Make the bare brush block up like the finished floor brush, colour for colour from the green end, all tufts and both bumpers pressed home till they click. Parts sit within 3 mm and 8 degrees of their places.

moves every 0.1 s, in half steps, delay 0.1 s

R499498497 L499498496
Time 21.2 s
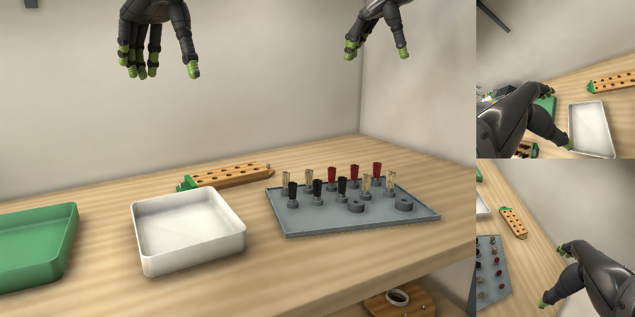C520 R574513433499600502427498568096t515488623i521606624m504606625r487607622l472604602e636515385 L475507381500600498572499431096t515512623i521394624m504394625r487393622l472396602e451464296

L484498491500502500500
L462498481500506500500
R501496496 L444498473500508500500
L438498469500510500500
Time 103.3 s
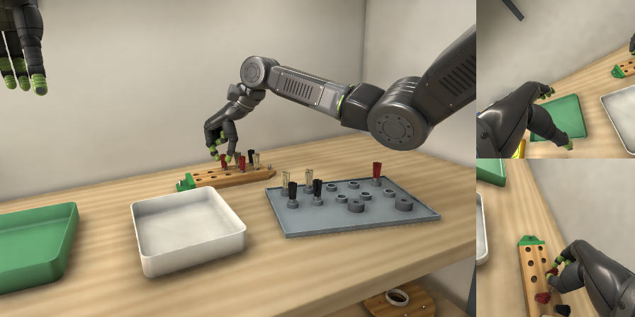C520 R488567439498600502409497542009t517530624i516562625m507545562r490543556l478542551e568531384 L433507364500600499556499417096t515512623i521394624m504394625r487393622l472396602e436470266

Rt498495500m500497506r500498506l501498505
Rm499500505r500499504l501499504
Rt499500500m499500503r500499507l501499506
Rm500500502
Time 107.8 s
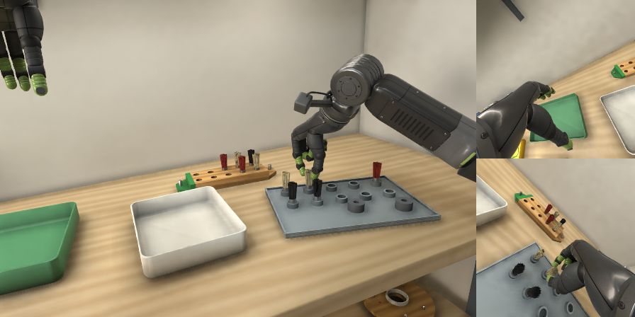C520 R533569410500600503450498587007t515530625i516560626m507544574r490540566l479539560e607552355 L433507364500600499556499417096t515512623i521394624m504394625r487393622l472396602e436470267

Rt500502499i500497499
Rt502515495i503486494m500500499r500500498l500500499
Rt504527489i505475487m500500497r500500497l501500497
Rt505535484i507468482r500500497
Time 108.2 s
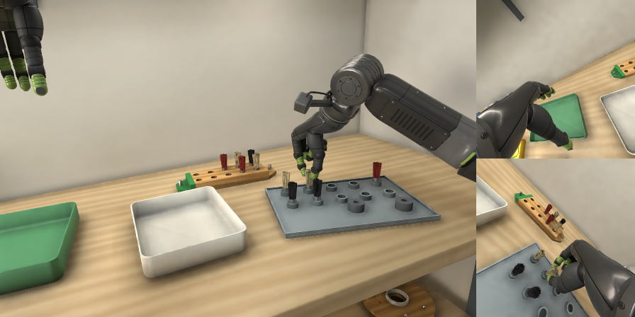C520 R533569410500600503450498587004t515532624i516557625m507544573r490540565l479539559e607552355 L433507364500600499556499417096t515512623i521394624m504394625r487393622l472396602e436470267

Rm500500497r500500497l501501497
Rt504533485i506469483m500500497r500500497
R501496498t503525490i504476489m500500497r500500497l500500498
R501492498t502517494i503483493m500500497r500500497l500500498
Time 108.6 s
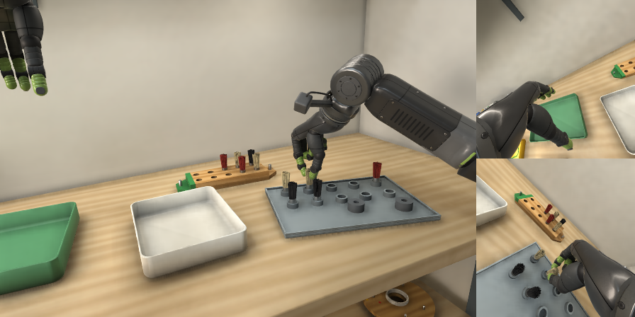C520 R533569410500600503450498587003t515533624i516557625m507544569r490540561l479540555e607552355 L433507364500600499556499417096t515512623i521394624m504394625r487393622l472396602e436470267

R501484498t503514496i502485495m500500497l500500498
R503476499i501485494m500500497r500501497l500501498
R503468499m500500497l500501498
R501458498
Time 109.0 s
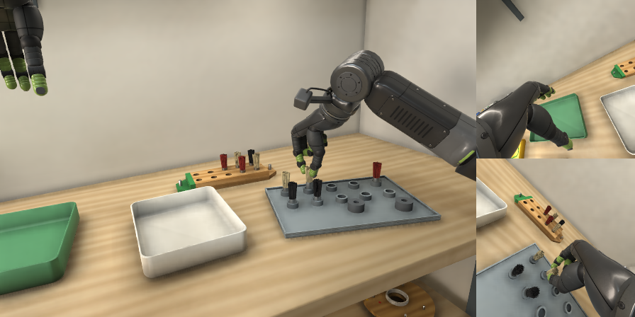C520 R533566410500600503450498587004t515532624i516557625m507544566r490540558l479540553e606552357 L433507364500600499556499417096t515512623i521394624m504394625r487393622l472396602e436470267

R501448498500498500500t502516495m500501498r500501499l500501499
R501442498500492500500
R492440504500486500500
R477444512500482500500m500500499r499501499l500500499
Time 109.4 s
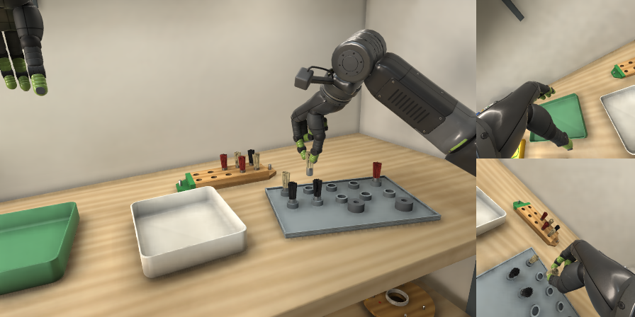C520 R533556410500600503447497585005t516532624i516557625m507545563r490541557l478542551e603550362 L433507364500600499556499417096t515512623i521394624m504394625r487393622l472396602e436470267

R458456520500478500500
R441476527500474500500
R428488533500472500500
R426494535500472500500t502518494i503484494r500501500
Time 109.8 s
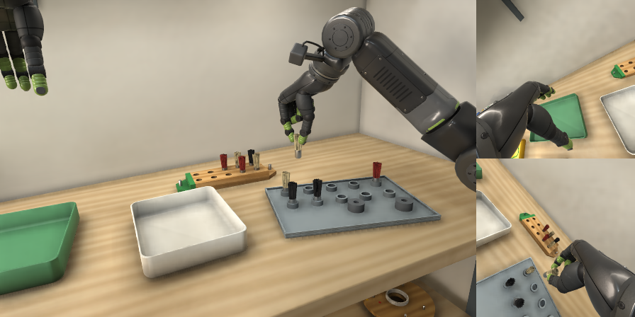C520 R524549414500600503435498576005t516532624i516557625m507545563r490542556l478542551e594546372 L433507364500600499556499417096t515512623i521394624m504394625r487393622l472396602e436470267

R426496535500472500500t502521492i503481492
R426498535500472500500t502525491i504478490
R426498535501472503500t503527489i505474488
R424498534501472503500t504530487i506471485
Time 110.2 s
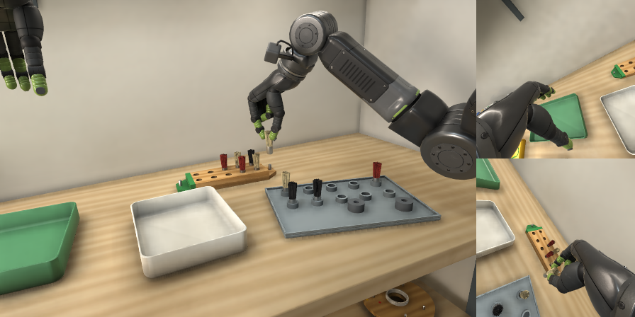C520 R510549421500600502422499562004t515533624i516557625m507545563r490543556l478542551e584540379 L433507364500600499556499417096t515512623i521394624m504394625r487393622l472396602e436470266

R424498532501474503500t504533485i506469483
R427500531501474503500
R439510526501478503500
R451526520499484502500t505532485
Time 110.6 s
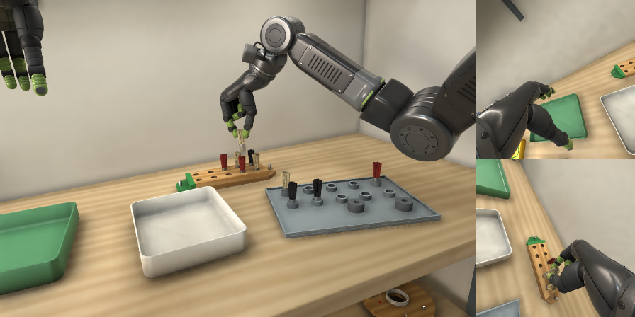C520 R497549428499600502412498547003t515533624i516557625m507545563r490543556l478542551e574534384 L433507364500600499556499417096t515512623i521394624m504394625r487393622l472396602e436470266

R470538513500490500500
R487544506502496501500
R497542501
R501538498t504525490i505475488
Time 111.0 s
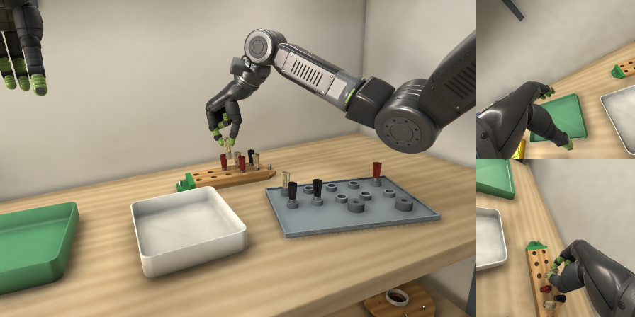C520 R491557431499600502409498542003t515534624i516557625m507545563r490543556l478542551e572534383 L433507364500600499556499417096t515512623i521394624m504394625r487393622l472396602e436470266

R500526500t503517494i503482492m500501499r500501499l500501500
R500518500t502514495i502485494
R500508500i503485494
R501502498m500499500
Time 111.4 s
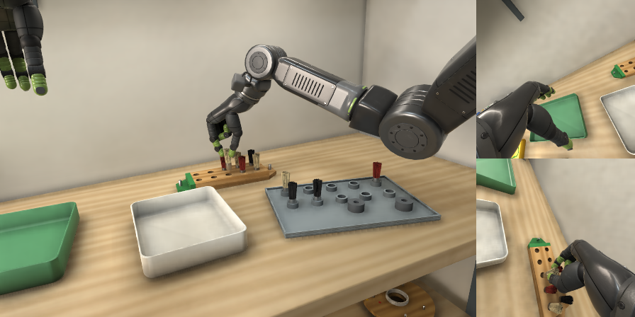C520 R491562431499600502409498542004t516533624i516557625m507546562r490544555l478542550e573535382 L433507364500600499556499417096t515512623i521394624m504394625r487393622l472396602e436470266

hold
hold
hold
R501498498
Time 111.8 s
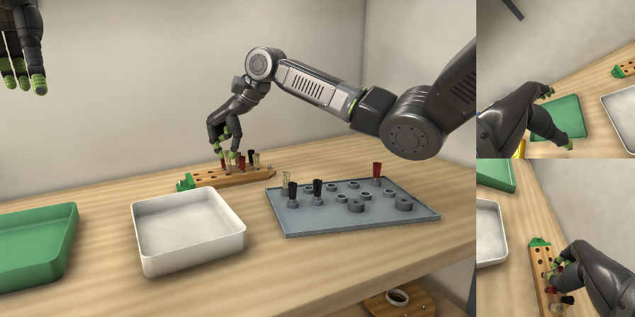C520 R491562431499600502409498542004t516533624i517557625m507545562r490544555l478543550e573535382 L433507364500600499556499417096t515512623i521394624m504394625r487393622l472396602e436470266

R497500497
R495502496
R495502496
R499504497
R501506498
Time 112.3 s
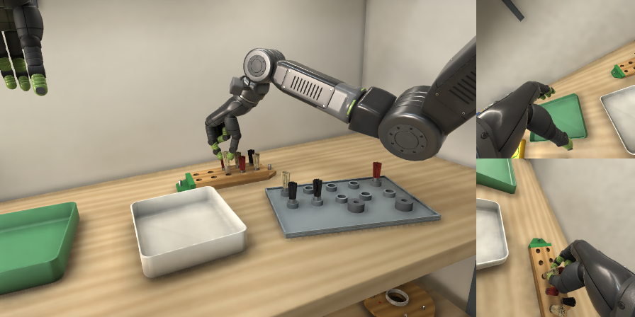C520 R490563431499600502409498542004t516533624i517557625m507545562r490544555l478543550e572535382 L433507364500600499556499417096t515512623i521394624m504394625r487393622l472396602e436470266

R503508499
R503508499
R501508498
R501510498t503516495i502483493m500500501l501499500
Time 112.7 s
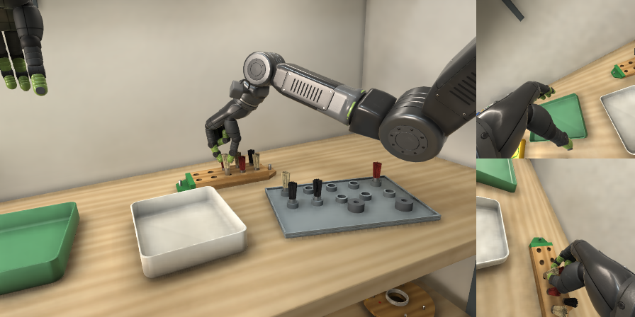C520 R490565431499600503409498542004t515533624i517557625m507545562r490544555l478543550e572535381 L433507364500600499556499417096t515512623i521394624m504394625r487393622l472396602e436470266

R501512498t503520493i503480491
R500498500500500500500t504523492i504477490
R503498499t504525491i505476489
hold
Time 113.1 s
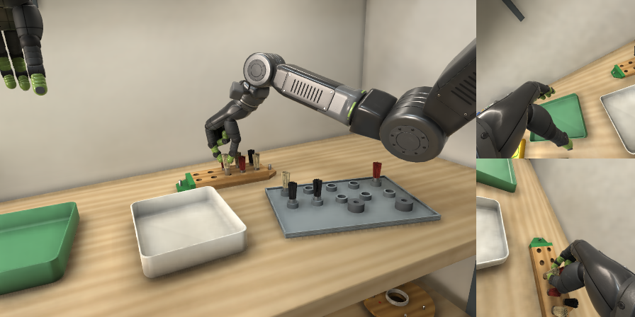C520 R490565431499600503409498542003t516533624i516557625m507545563r490544555l478542550e572535381 L433507364500600499556499417096t515512623i521394624m504394625r487393622l472396602e436470266

Rt503525490
hold
hold
Rt503527489i506473486
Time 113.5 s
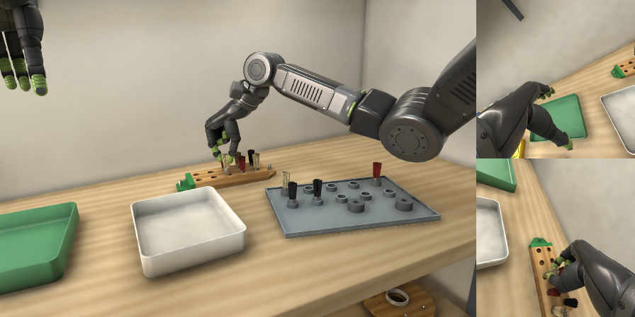C520 R490565431498600503409497542003t516533624i516557625m507545563r490544555l478542550e572536381 L433507364500600499556499417096t515512623i521394624m504394625r487393622l472396602e436470266

R502496501t503531487i506470484
R504494501t504532485i507469482
Rt503529487i506471485
R504494499500500500500t502521492i504479490m500500499
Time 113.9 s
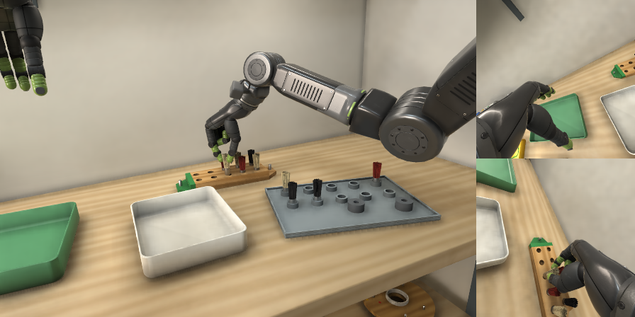C520 R490564431499600503409498542003t516533624i516557625m507545563r490544555l478542550e573535381 L433507364500600499556499417096t515512623i521394624m504394625r487393622l472396602e436470266

R503498497t501514496i503486495l500501500
R503502497i503485494
R501506498i502485494
R501508498
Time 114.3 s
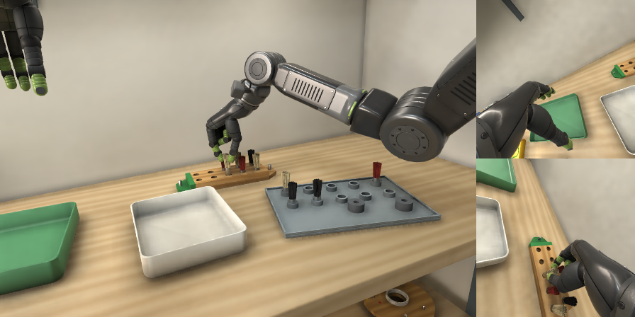C520 R491565431499600503409498542004t516533624i517557625m507545562r490544555l478543550e573536381 L433507364500600499556499417096t515512623i521394624m504394625r487393622l472396602e436470266

R501506498
R503506499
R501506498
R501508498
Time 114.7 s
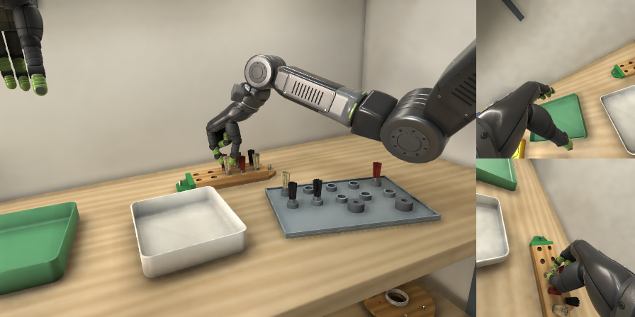C520 R491566431499600503409498542004t516532624i516557625m507545562r490544555l478543550e573536381 L433507364500600499556499417096t515512623i521394624m504394625r487393622l472396602e436470266

R501508498
R503506499
Rt501517494i503484493m500500501l500499501
Rt502521493i504481492
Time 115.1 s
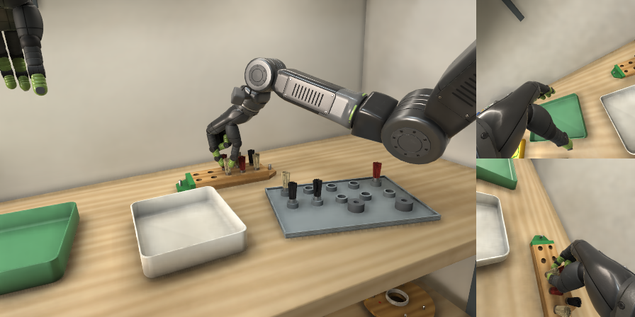C520 R490568431499600503409498542004t516532624i516557625m507545562r490544555l478543550e573536381 L433507364500600499556499417096t515512623i521394624m504394625r487393622l472396602e436470266

Rt502524491i504478490
Rt502527489i502475488l501500500
Rt504522489i500481489
Rt505523489i503479488
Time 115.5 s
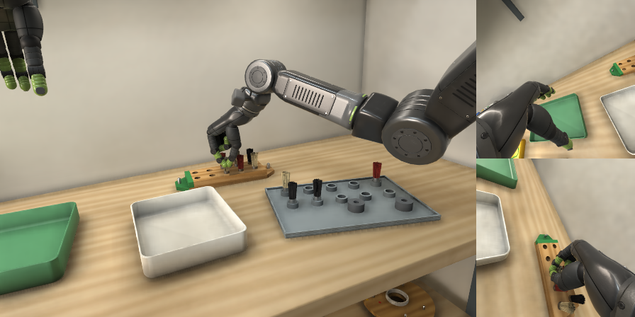C520 R490568431499600502409498542000t512541622i518548622m507545563r490544555l478542551e573536380 L433507364500600499556499417096t515512623i521394624m504394625r487393622l472396602e436470266

R503494499t505516493i502485493m500500499
Rt505508498i501493498l500500499
R500492500t505509497i501492497
Rt505513495i501488494l501500500
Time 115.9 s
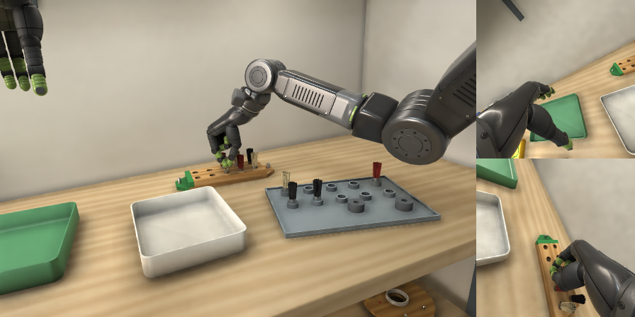C520 R491568431499600503409498542000t512540622i518548623m507545562r490544555l478542550e573536381 L433507364500600499556499417096t515512623i521394624m504394625r487393622l472396602e436470266

Rt503501502i499503502m499499512r500497511l501497510
Rt503499501i498503501
Rt504512496i500491496m500500507r500498506l500499505
Rt506526488i504476487m500500498r500500498l500501498
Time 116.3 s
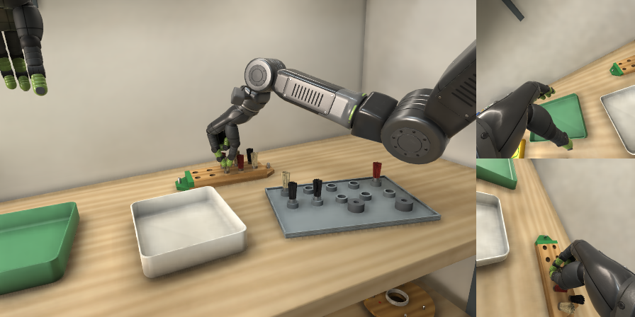C520 R490568431499600502409498542000t513539624i517550624m506543572r490541565l479539559e573536381 L433507364500600499556499417096t515512623i521394624m504394625r487393622l472396602e436470266

Rt507532484i506471483l501501497
Rt507531484i505472483m500500497r500500497l501501498
Rm500500497r500500497l501501498
Rt510527486m500500497l500500498
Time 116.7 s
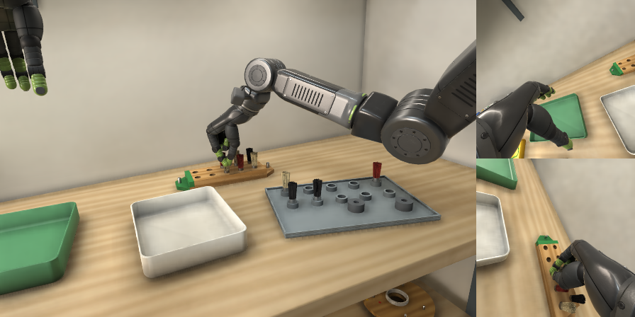C520 R490568431499600502409498542000t509551619i520536618m506544569r490541561l479540556e573536381 L433507364500600499556499417096t515512623i521394624m504394625r487393622l472396602e436470266

Rt509518490i503488491m500500497r500501497l500500498
R503494499i503488492m500500497r500501497l500500498
R503488499m500500497l500501498
R503480499m500500497r500501498l500501498
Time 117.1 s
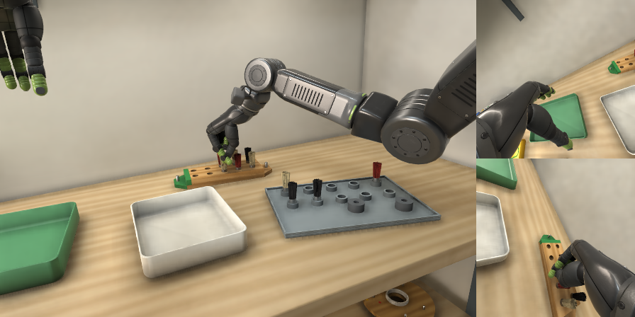C520 R490567431499600503409498542000t509552618i520535618m506544566r490541558l479540553e573536381 L433507364500600499556499417096t515512623i521394624m504394625r487393622l472396602e436470266

R501474498i503487491
R500472500500502500500t508514493i502491494m500500499r500501500
R499474502500504500500t507503500i500502501m500501503r500499502l501498502
R500478506500508500500t506486505i497520506m500499505r500499505l501498506
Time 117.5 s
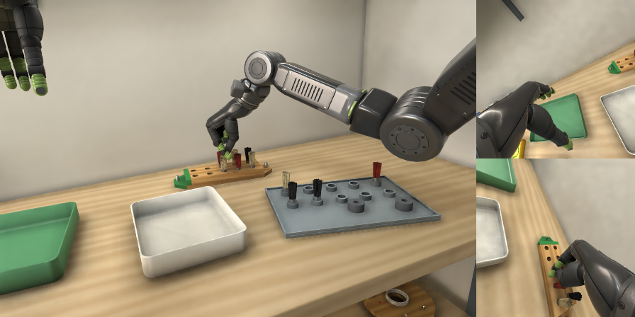C520 R490563431499600503410498543000t509552618i520536618m506545564r490542557l478541551e572535382 L433507364500600499556499417096t515512623i521394624m504394625r487393622l472396602e436470266

R499482510500510500500t505479506i497525507m500499509l500499505
R495488515500512500500t505483505i496520506m500499508r500499503l500499503
R494494517500514500500t505479505i496524506r500500502l500500502
R494498517500514500500t504487502i498514502r500500502
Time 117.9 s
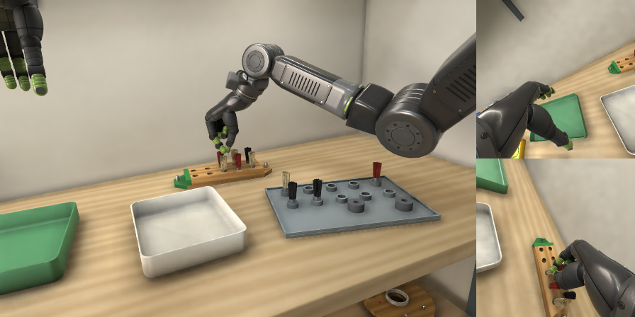C520 R490560434499600502413498549000t513536624i516557625m506543573r490541562l479539557e570533383 L433507364500600499556499417096t515512623i521394624m504394625r487393622l472396602e436470266

R495502515500510500500i499508500r500500502l500500502
R497506510500506500500r500500502l500500502
R497508503r500500502
R498506499
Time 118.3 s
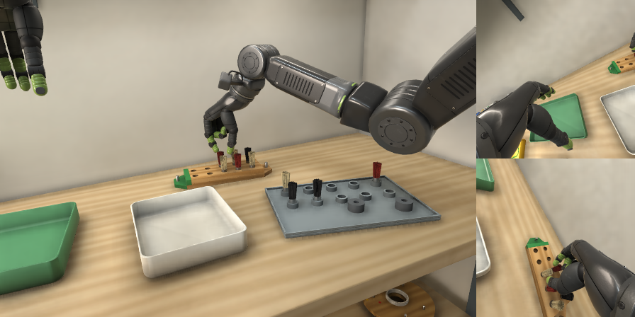C520 R488561437499600502416498555015t515526625i515567625m506544574r490541564l479539559e568533383 L433507364500600499556499417096t515512623i521394624m504394625r487393622l472396602e436470266

Rr500499501
hold
hold
R502506501
R502514501
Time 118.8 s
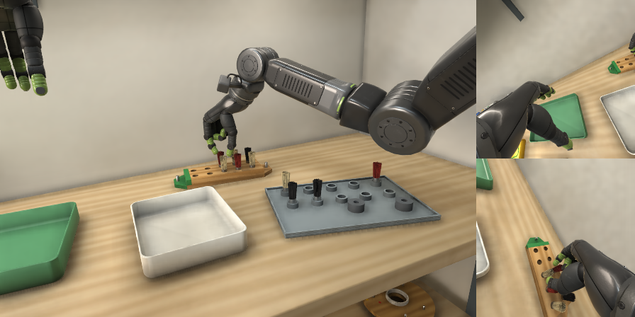C520 R488562437499600502416498555015t515526625i515568625m506544574r490540566l479539560e568533383 L433507364500600499556499417096t515512623i521394624m504394625r487393622l472396602e436470266

R503520499
R501520498
R501516498
R501512498
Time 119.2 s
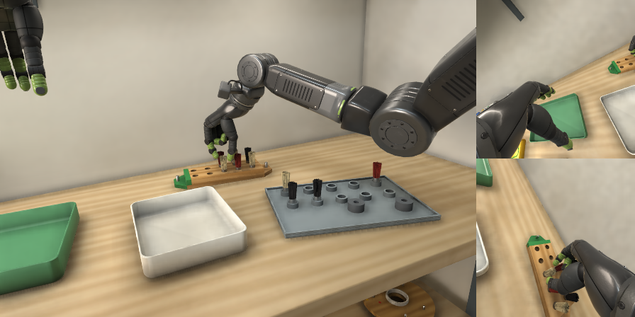C520 R488566437499600502416498555015t515526625i515568625m506544574r490540566l479539560e569534382 L433507364500600499556499417096t515512623i521394624m504394625r487393622l472396602e436470266

hold
hold
hold
Rt500507499i500496500
hold
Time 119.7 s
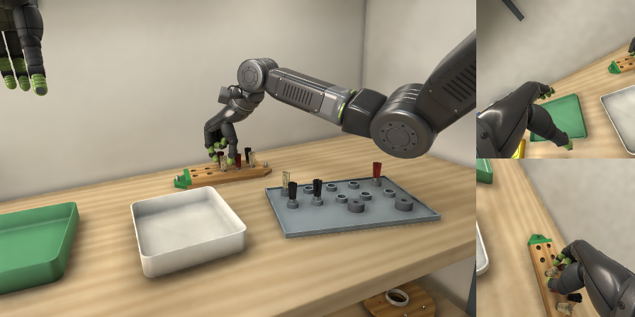C520 R488568437499600502416498555015t515526625i515567625m506544574r490540566l479539560e569534382 L433507364500600499556499417096t515512623i521394624m504394625r487393622l472396602e436470266

Rt500506500i500496500
Rt500504500i500495500
Rt500498500i500495500
Ri500495500
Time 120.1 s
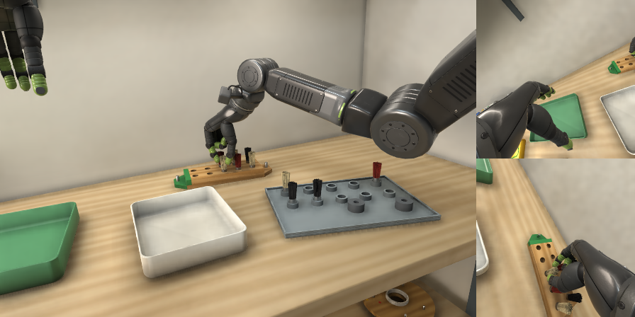C520 R488567437499600502416498555007t515531625i515562625m506544574r490540566l479539560e569534382 L433507364500600499556499417096t515512623i521394624m504394625r487393622l472396602e436470266

hold
Rt501508498i501495498m500500499
Rt501515497i502490496m500500497r500500497l500500497
Rt502518495i503486494l501500497
Rt501516495m500500497r500500497
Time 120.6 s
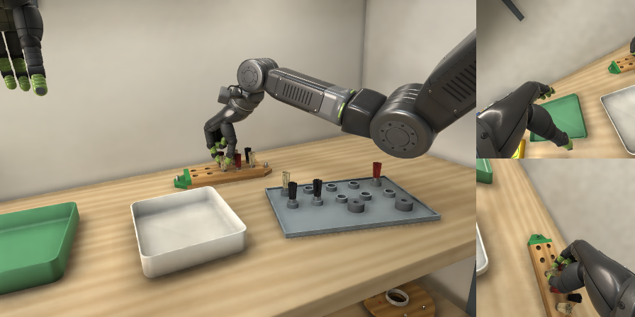C520 R488568437499600502416498555004t515532624i516559625m506544572r490540564l479539558e569534382 L433507364500600499556499417096t515512623i521394624m504394625r487393622l472396602e436470266

Ri502485494m500500497r500500497l501501498
Rm500500497r500500497l500500498
Rt501510497i501490497m500500497r500500497l500500498
Rm500500497r500500497l500500498
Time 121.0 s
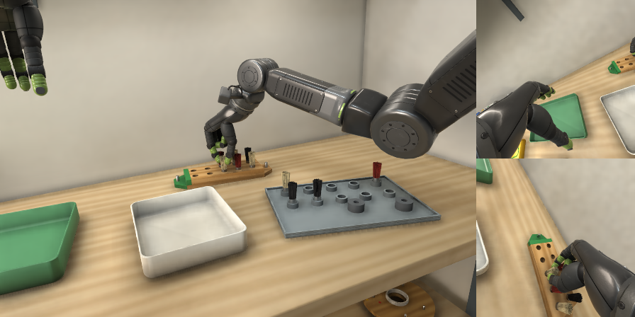C520 R488568437499600502416498555004t515533624i516559625m506544568r490540560l479539555e569534382 L433507364500600499556499417096t515512623i521394624m504394625r487393622l472396602e436470266

Rt501511497m500500497l500501498
Ri502489496m500500497r500501498l500501498
R501494498t501512497m500500497l500501498
hold
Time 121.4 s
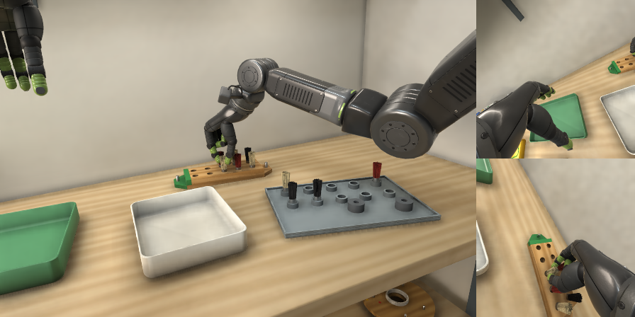C520 R488568437499600502416498555004t515532624i516559625m506544565r491540558l479541552e569534382 L433507364500600499556499417096t515512623i521394624m504394625r487393622l472396602e436470266

R503492499m500501498r499501499l500501499
Rt501510497i501491497
Rt501506498i500494498r499501499
Rm500500501r500502500
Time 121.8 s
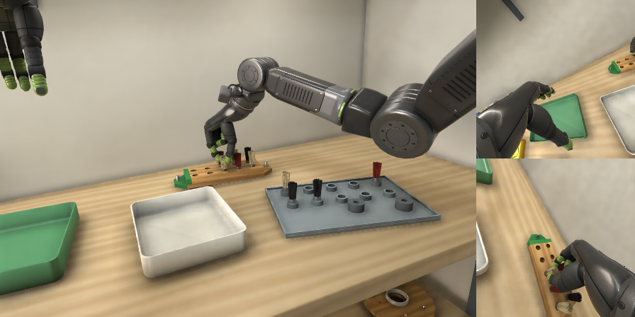C520 R488567437499600502416498555005t515532624i516559625m507545563r490542557l478542551e569534382 L433507364500600499556499417096t515512623i521394624m504394625r487393622l472396602e436470266

Rr500501500
Rt501507498i501493498l500500501
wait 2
R501496496t501508498i501492497
R502496492r500501499l500500499
R504496489500496500500t501509498i501491497m500500499
R504496487500494500500
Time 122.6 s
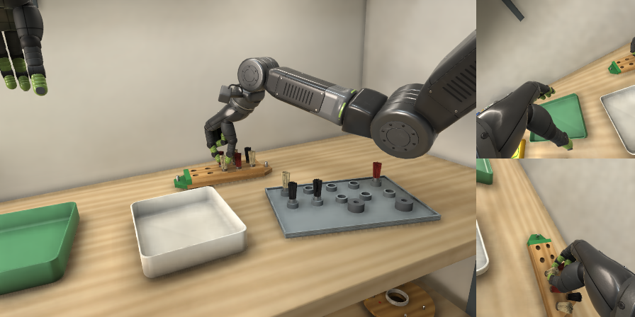C520 R488567436499600502416498555005t515532624i516559625m507545564r490543556l478542551e569534381 L433507364500600499556499417096t515512623i521394624m504394625r487393622l472396602e436470266

R507496485500490500500t501510497i501490497
R508496482499490502500t501511497i502489497
R511496480500490500500
R511496480500490500500i502488496
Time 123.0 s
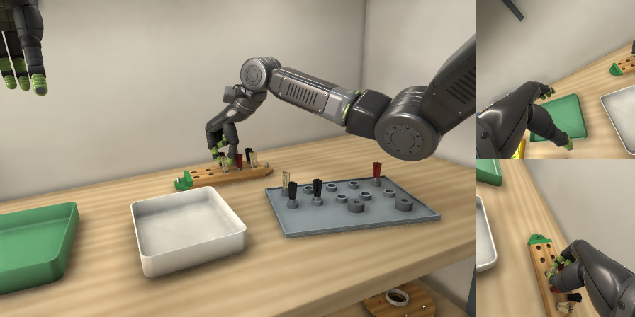C520 R490567434499600502413498549005t515533624i516559625m507545563r490543556l478542551e572536381 L433507364500600499556499417096t515512623i521394624m504394625r487393622l472396602e436470266

R507496484500490500500
R507496485500492500500
R506496489500494500500t501506498i501493498
R505496491m500500501l501500500
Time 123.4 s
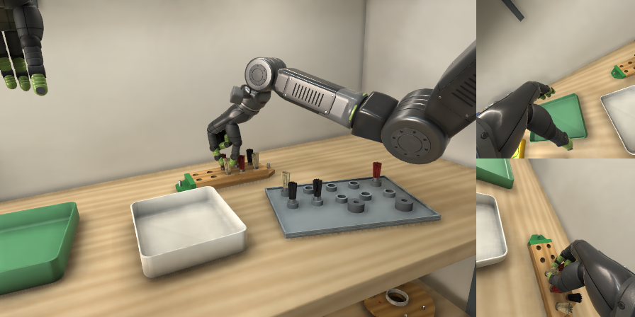C520 R491567431499600502410498544005t515533624i516559625m507545563r490543556l478542551e574536381 L433507364500600499556499417096t515512623i521394624m504394625r487393622l472396602e436470266

Rr500500501l501500501
Rt501507498
hold
hold
